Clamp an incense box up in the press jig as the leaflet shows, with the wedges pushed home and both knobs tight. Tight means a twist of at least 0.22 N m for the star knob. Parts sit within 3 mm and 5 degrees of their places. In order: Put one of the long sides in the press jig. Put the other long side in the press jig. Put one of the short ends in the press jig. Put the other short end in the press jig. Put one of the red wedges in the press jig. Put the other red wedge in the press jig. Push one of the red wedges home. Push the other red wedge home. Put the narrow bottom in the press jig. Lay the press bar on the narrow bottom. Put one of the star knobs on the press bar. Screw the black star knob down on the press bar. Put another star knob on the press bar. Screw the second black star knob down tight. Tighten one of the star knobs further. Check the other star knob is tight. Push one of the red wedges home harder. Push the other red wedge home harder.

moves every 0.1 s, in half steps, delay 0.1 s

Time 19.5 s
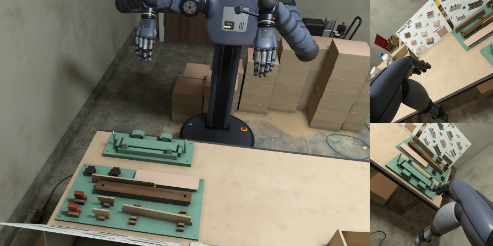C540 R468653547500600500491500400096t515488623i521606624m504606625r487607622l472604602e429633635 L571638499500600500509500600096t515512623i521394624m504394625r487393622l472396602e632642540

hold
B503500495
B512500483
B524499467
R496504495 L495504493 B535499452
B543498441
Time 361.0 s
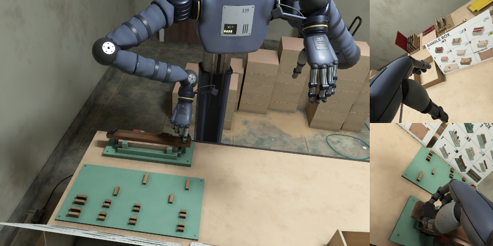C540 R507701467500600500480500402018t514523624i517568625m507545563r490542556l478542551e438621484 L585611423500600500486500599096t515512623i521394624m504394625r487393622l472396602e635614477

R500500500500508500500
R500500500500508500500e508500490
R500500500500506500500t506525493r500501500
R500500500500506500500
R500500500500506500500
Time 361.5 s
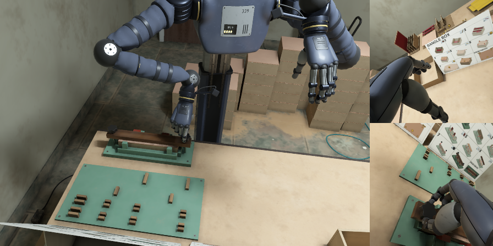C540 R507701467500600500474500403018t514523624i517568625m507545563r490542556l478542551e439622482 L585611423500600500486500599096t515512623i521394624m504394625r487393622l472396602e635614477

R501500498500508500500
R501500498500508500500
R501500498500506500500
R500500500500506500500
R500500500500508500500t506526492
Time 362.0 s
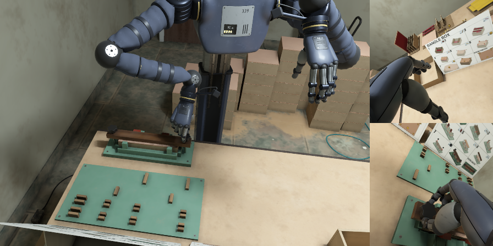C540 R507701467500600500468500405018t514523624i517568625m507545563r490543556l478542551e441623482 L585611423500600500486500599096t515512623i521394624m504394625r487393622l472396602e635614477

R500500500500508500500
R500500500500506500500
R499500497500506500500
R499500497500508500500
R500500500500508500500
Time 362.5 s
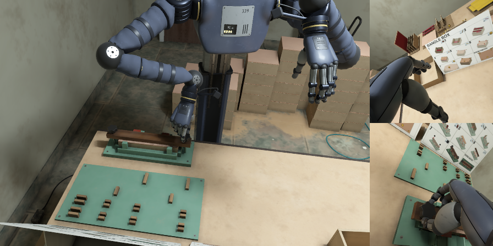C540 R507701467500600500462500407018t515523624i517568625m507545563r490543556l478542551e441624481 L585611423500600500486500599096t515512623i521394624m504394625r487393622l472396602e635614477

R501500498500508500500
R501500498500506500500
R500500500499506502500
R500500500500508500500
R501500498500508500500
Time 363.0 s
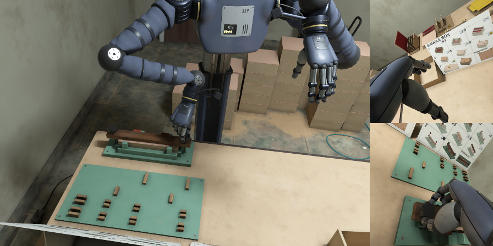C540 R507701467500600500457500410018t515523624i517568625m507545563r490543556l478542551e443625480 L585611423500600500486500599096t515512623i521394624m504394625r487393622l472396602e635614477

R501500498500506500500
R500500500500506500500
R500500500500508500500
R501500498500508500500t506526492i502477492
R501498498500506500500
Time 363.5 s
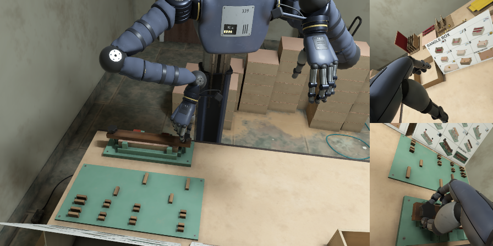C540 R507701467500600500451500413018t515523624i517568625m507545563r490543556l478542551e444627480 L585611423500600500486500599096t515512623i521394624m504394625r487393622l472396602e635614477

R501498498500506500500
R501500498500508500500
R500500500500508500500
R500500500500506500500e508500493
R501500498500506500500
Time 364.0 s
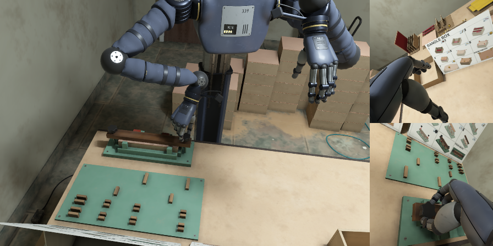C540 R507701467500600500445500416018t517523624i515568625m507545563r490543556l478542551e445628480 L585611423500600500486500599096t515512623i521394624m504394625r487393622l472396602e635614477

R501500498500508500500
R501500498500508500500
R501500498499506502500
R501500498499506502500
R501500498500508500500
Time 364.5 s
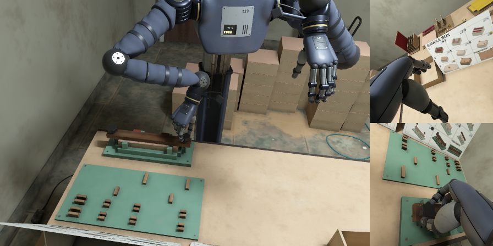C540 R507701467500600500441500419018t517523624i515568625m507545563r490543556l478542551e446628478 L585611423500600500486500599096t515512623i521394624m504394625r487393622l472396602e635614477

R501500498500508500500
R501500498500506500500t503526492
R501500498500506500500
R501500498500508500500
R501500498500508500500
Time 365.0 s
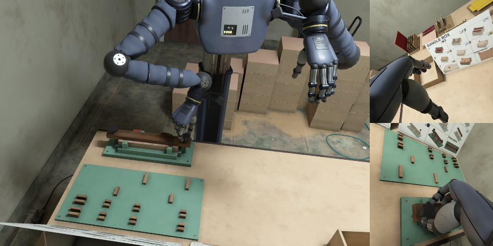C540 R507701467500600500436500423018t516523624i515568625m507545563r490543556l478542551e447630478 L585611423500600500486500599096t515512623i521394624m504394625r487393622l472396602e635614477

R500500500500506500500
R500500500500506500500
R498500499500508500500
R498500499500508500500
R498500499500508500500
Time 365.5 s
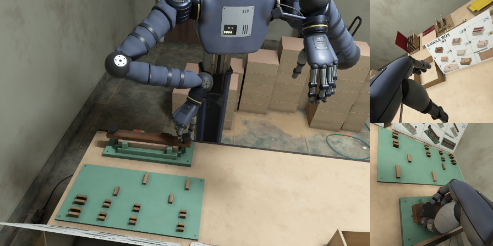C540 R507701467500600501431501428018t515523624i515568625m507545563r490543556l478542551e448631478 L585611423500600500486500599096t515512623i521394624m504394625r487393622l472396602e635614477

R499500497500506500500
hold
hold
R500500500499506502500
R500500500499510502500
R500500500500510500500
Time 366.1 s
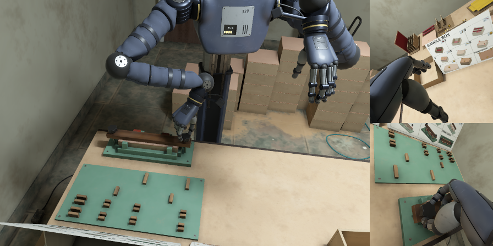C540 R507701467500600500428500431018t515523624i515568625m507545563r490543556l478542551e449632478 L585611423500600500486500599096t515512623i521394624m504394625r487393622l472396602e635614477

R498500499500508500500
R498500499500510500500
R500500500500510500500
R500498500500510500500
R500498500500510500500
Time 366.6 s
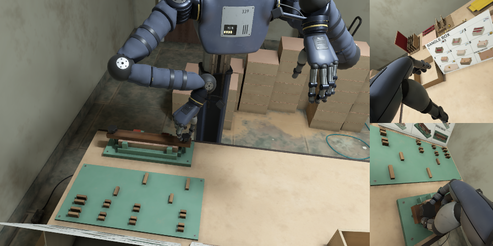C540 R507701467500600500422500438018t516523624i515568625m507545563r490543556l478542551e450633478 L585611423500600500486500599096t515512623i521394624m504394625r487393622l472396602e635614477

R500498500500510500500e507498495
R500498500500510500500
R500500500500508500500
R498500499500510500500t503526492
R499500497500510500500
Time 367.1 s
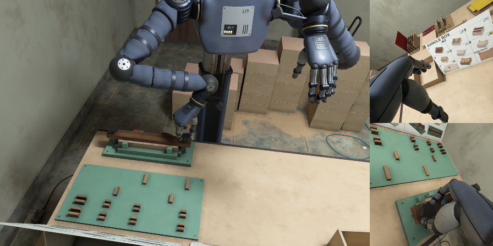C540 R507701467500600500417500445018t516523624i515568625m507545563r490543556l478542551e452634477 L585611423500600500486500599096t515512623i521394624m504394625r487393622l472396602e635614477

R501500498500510500500
R498500499499510502500
R498500499500510500500
R498500499500510500500
R498500499500510500500
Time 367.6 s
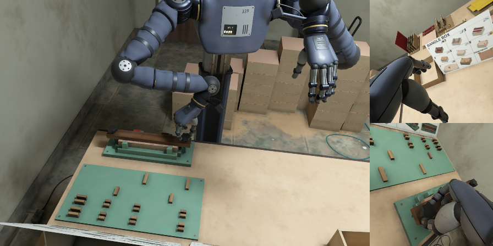C540 R507701467500600500412500452018t514523624i515568625m507545563r490543556l478542551e453635477 L585611423500600500486500599096t515512623i521394624m504394625r487393622l472396602e635614477

R498500499500510500500
R500498500500510500500e506496494
R500500500500508500500
R498500499500508500500e506496494
R497498501500510500500
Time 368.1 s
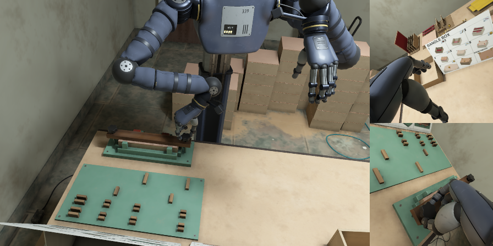C540 R507701467500600500408500460018t514523624i515568625m507545563r490543556l478542551e454635477 L585611423500600500486500599096t515512623i521394624m504394625r487393622l472396602e635614477

R500500500500510500500e507494492
R500500500500510500500
R500498500500510500500
hold
hold
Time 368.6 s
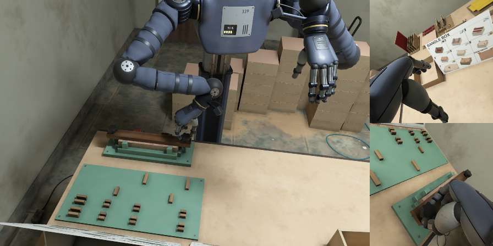C540 R507701467500600500405500468018t514523624i515568625m507545563r490543556l478542551e455635476 L585611423500600500486500599096t515512623i521394624m504394625r487393622l472396602e635614477

Rt504520495i503482495
Rt501507499i501494499
Rt500499500i500501500
Rt500498500i500502500
Rt500497500i500503500
R500500500t500496500i500504500
Rt501492500i500509500m500499505r500500503l500498504
Rt501494500m500499506r500499504l500499503
Rt501497500m499500506r500498507l501498506
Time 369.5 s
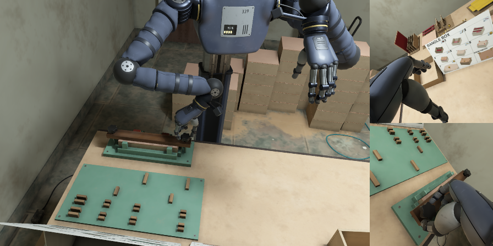C540 R507701467500600500405500469027t514517624i515574625m507545564r490543557l478541551e455635476 L585611423500600500486500599096t515512623i521394624m504394625r487393622l472396602e635614477

Rm499500506l500499503
R500500500500498500500m500500505r499500503
R500500500500486500500m500499504r500500502l500500502e498488495
R500500500500472500500r500500502
R500500500500452500500m500500501
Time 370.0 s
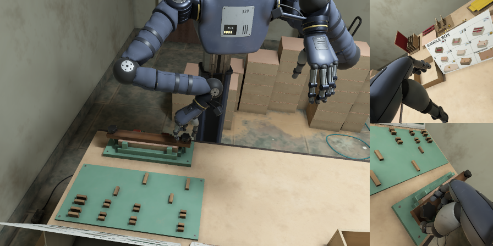C540 R507701467500600500406500465032t515514624i515579625m506544573r490541563l478539557e455634475 L585611423500600500486500599096t515512623i521394624m504394625r487393622l472396602e635614477

R500500500500434500500r500500502l500500502
R499500502500416500500r500499501e463454505
R499498502500406500500
R500498500500402500500
R500500500500400500500
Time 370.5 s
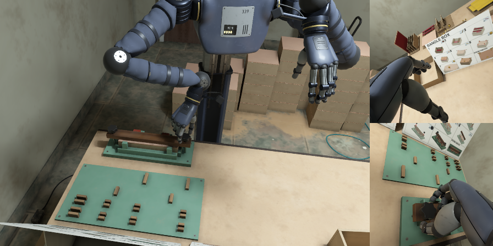C540 R507701467500600501448500415032t515514624i515579625m506544574r490540566l478539559e447624477 L585611423500600500486500599096t515512623i521394624m504394625r487393622l472396602e635614477

R499500502499398497500e413460580
R499500502499400497500e412470598
R497500501499406497500
R498498499499414497500e455466560
R499498497501430498500
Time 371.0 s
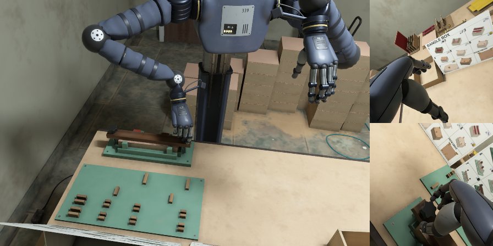C540 R507701468499600500538501407032t515514624i515579625m506544574r490540566l478539559e427613495 L584611423500600500486500599096t515512623i521394624m504394625r487393622l472396602e635614477

R500498496501448498500e484484521
R500498496499468497500
R498500499499482497500
R498500499500492500500
R500500500
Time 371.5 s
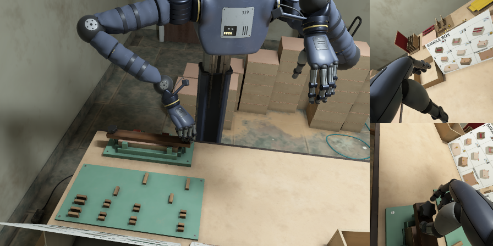C540 R507701467500600500574500432032t515514624i515579625m506544574r490540566l478539559e423609500 L585611423500600500486500599096t515512623i521394624m504394625r487393622l472396602e635614477

hold
hold
R503500499t500505500i500495500
R503500499
Rt500505500i500495500
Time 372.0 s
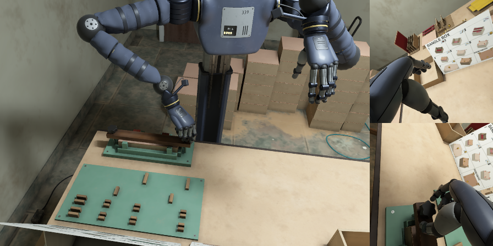C540 R507701467500600500574500433031t515515624i515579625m506544574r490540566l478539559e423609500 L585611423500600500486500599096t515512623i521394624m504394625r487393622l472396602e635615477

Rt500504500i500495500
Rt500504500
Rt500504500i500496500
Rt500504500i500495500
Rt500504500
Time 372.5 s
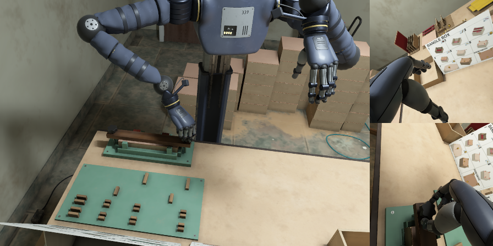C540 R507701467500600500574500433021t515522624i515571625m506544574r490540566l478539559e423609500 L585611423500600500486500599096t515512623i521394624m504394625r487393622l472396602e635615477

Rt500504499i500496499
Rt501513497i502487497m500500498r500501498l501500498
Rt502523493i503478493m500500497r500500497
Rt502525492i503476492m500500497l501500497
Rt502526492i503475491m500500497r500500497
Rm500500497r500500497l500500498
R501500498i504475492m500500497l500500498
Rm500500497r500500497l500500498
hold
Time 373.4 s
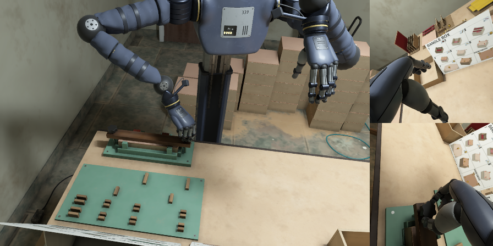C540 R508701467500600500574500433017t515524624i515569625m507544568r490540560l479539555e424609499 L585611423500600500486500599096t515512623i521394624m504394625r487393622l472396602e635615477

R500500500500504500500m500500497r500501497l500501498
R501500498500508500500
R501500498500510500500m500500497r500501498l500501498
R501500498500512500500
R501500498500512500500
R500500500500510500500t504526492m500501499r499501499l500501499
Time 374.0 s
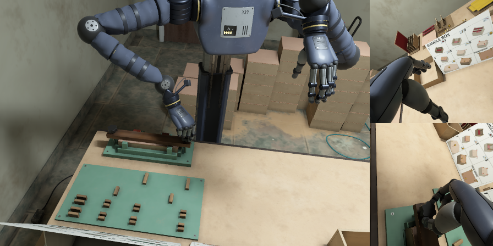C540 R508701467500600500569500428017t514524624i515569625m507544564r490541557l479541552e424610500 L585611423500600500486500599096t515512623i521394624m504394625r487393622l472396602e635615477

R500500500500510500500
R500500500500512500500
R500500500500512500500r500502499
R500500500500510500500
R500500500500510500500
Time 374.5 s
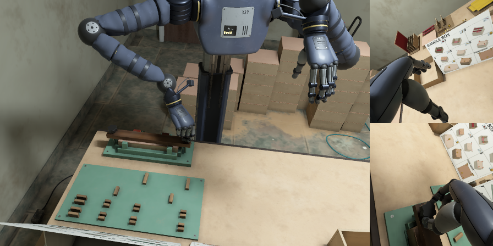C540 R508701467500600500562500421018t514524624i515569625m507545563r490542556l478542551e424612500 L585611423500600500486500599096t515512623i521394624m504394625r487393622l472396602e635615477

R501500498500510500500
R501498498500512500500
R501498498500512500500
R503498499500510500500
R502498501500510500500
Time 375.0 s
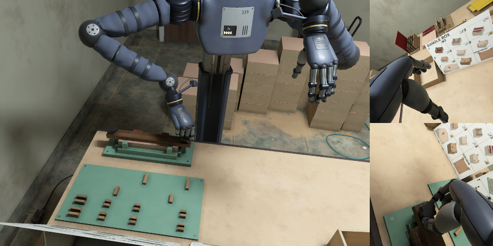C540 R508701467500600501553500415018t514524624i515568625m507545563r490543556l478542551e424613499 L585611423500600500486500599096t515512623i521394624m504394625r487393622l472396602e635615477

R500498500498510499500
R500498500499512502500
R501498498499512502500
R503500499500510500500
R501500498500510500500
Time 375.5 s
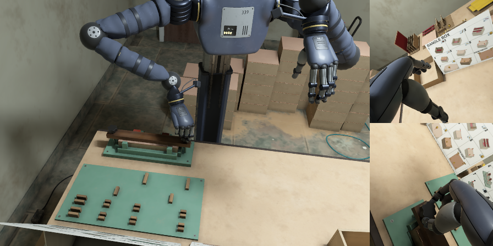C540 R508701467500600500545500411018t514524624i515568625m507545563r490543556l478542551e425615498 L585611423500600500486500599096t515512623i521394624m504394625r487393622l472396602e635615477

R500500500500512500500
R501500498500512500500
R501500498500510500500
R500500500500510500500
R500500500500510500500
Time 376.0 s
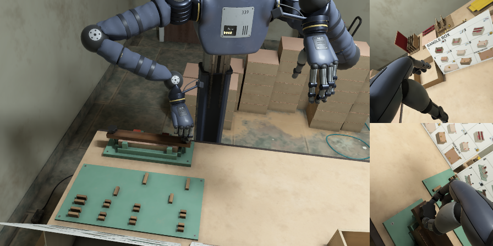C540 R508701467500600500536500407018t513524624i515568625m507545563r490543556l478542551e426616497 L585611423500600500486500599096t515512623i521394624m504394625r487393622l472396602e635615477

R501500498500512500500t506526492i504477492
R501500498500512500500
R501500498500510500500
R501500498500510500500
R503498499500510500500
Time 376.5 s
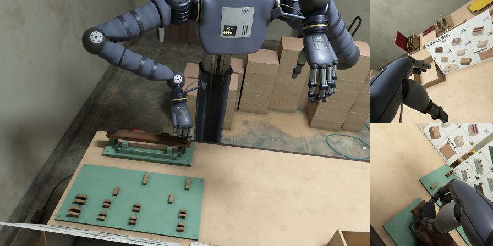C540 R507701467500600500526500404018t514523624i516568625m507545563r490543556l478542551e427618496 L584611423500600500486500599096t515512623i521394624m504394625r487393622l472396602e635615477

R503498499500512500500
R503500499500512500500
R503500499500510500500
R503500499500510500500
R503500499500510500500
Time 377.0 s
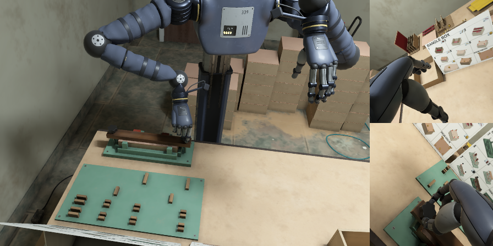C540 R507701467500600501517500401018t514523624i516568625m507545563r490543556l478542551e429620495 L584611423500600500486500599096t515512623i521394624m504394625r487393622l472396602e635615477

R503500499500510500500
R503500499500512500500
R503500499500512500500t507527492
R501500498500510500500
R504500497500510500500
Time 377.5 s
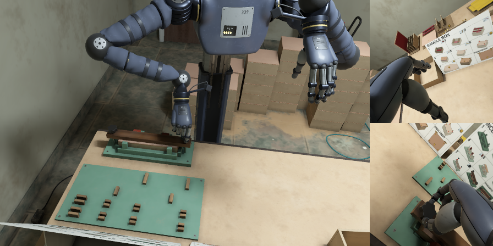C540 R507701467500600500506500400018t514524624i516568625m507545563r490543556l478542551e430622493 L584611423500600500486500599096t515512623i521394624m504394625r487393622l472396602e635615477

R504500497500512500500
R504498497500512500500
R503498499500510500500
R504500497500510500500
R504500497500510500500
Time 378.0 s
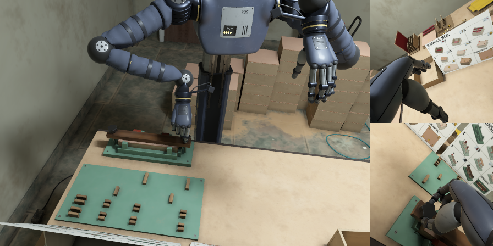C540 R507701467500600501497501400018t514523624i516568625m507545563r490543556l478542551e432624492 L584611423500600500486500599096t515512623i521394624m504394625r487393622l472396602e635615477

R501498498498510499500
R502498496498512499500
R504500497499512502500
R504500497499510502500
R502500496500510500500
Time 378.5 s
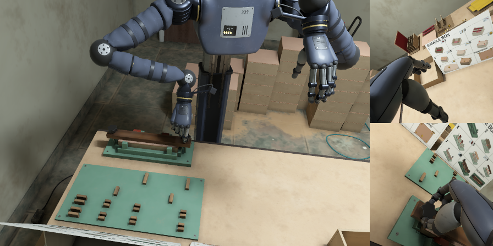C540 R507701467500600500487500401018t515523624i516568625m507545563r490543556l478542551e434626490 L584611423500600500486500599096t515512623i521394624m504394625r487393622l472396602e635615477

R501500498500512500500
R501500498500512500500
R504500497500510500500
R504498497500510500500e512502491
R501498498500512500500t507527492i502478493
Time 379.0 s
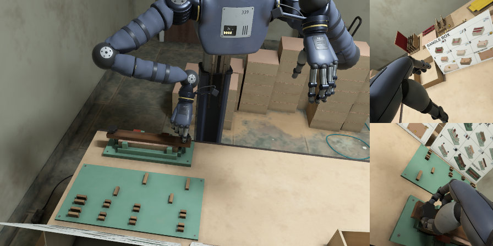C540 R507701467500600500477500403018t515523624i516568625m507545563r490543556l478542551e436628489 L585611423500600500486500599096t515512623i521394624m504394625r487393622l472396602e635615477

R502500496498512499500
R504498497498510499500
R502498496500510500500
R502500496500512500500
R502500496500512500500
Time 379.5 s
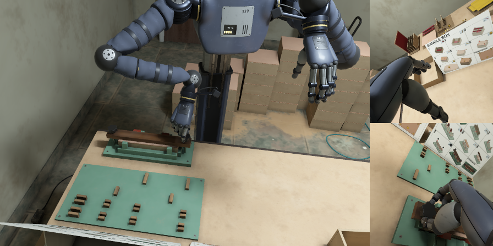C540 R507701467500600500468500405018t515523624i515568625m507545563r490543556l478542551e438630488 L585611423500600500486500599096t515512623i521394624m504394625r487393622l472396602e635614477

R502500496500510500500
R502500496499510502500
R504500497499512502500
R502500496500512500500
R502500496500510500500
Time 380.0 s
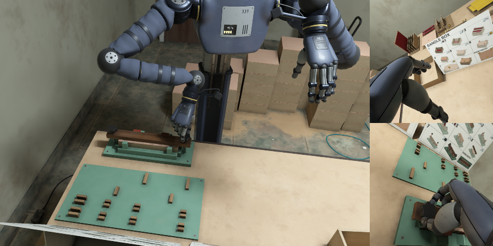C540 R507701467500600500458500409018t515523624i515568625m507545563r490543556l478542551e440632486 L585611423500600500486500599096t515512623i521394624m504394625r487393622l472396602e635614477

R503500495498510499500
R503500495498512499500
R503500495500512500500
R503500495500512500500
R503500495500512500500
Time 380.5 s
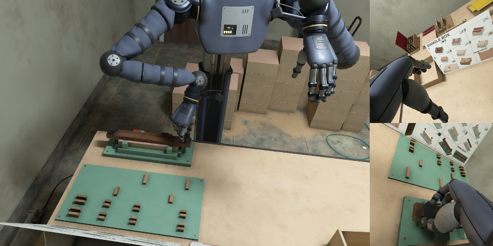C540 R507701467500600500449500414018t515523624i515568625m507545563r490543556l478542551e442634486 L584611423500600500486500599096t515512623i521394624m504394625r487393622l472396602e635614477

R503500495500510500500e509500491
hold
hold
hold
hold
R503498495498504499500
